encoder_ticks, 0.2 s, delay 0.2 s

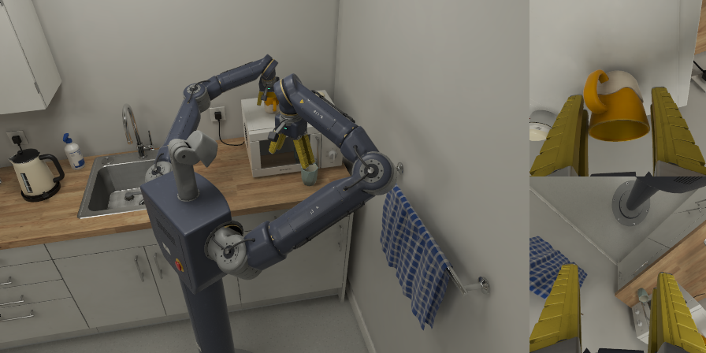R joints 127 29 -73 112 -95 135 -144, 351 -101 1403, 0 0 -100, -16 99 0, 110. L joints 111 44 -102 61 -129 107 -158, 754 512 1229, 26 23 -94, -65 76 0, 98. Camera -364 -940 2176, 46 64 -61, 79 -61 -5
3488,2378,1222,3325,964,3582,409,110,3310,2550,886,2747,575,3270,251,98

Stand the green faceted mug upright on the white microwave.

3488,2379,1222,3325,964,3582,409,110,3317,2549,883,2746,576,3276,247,98
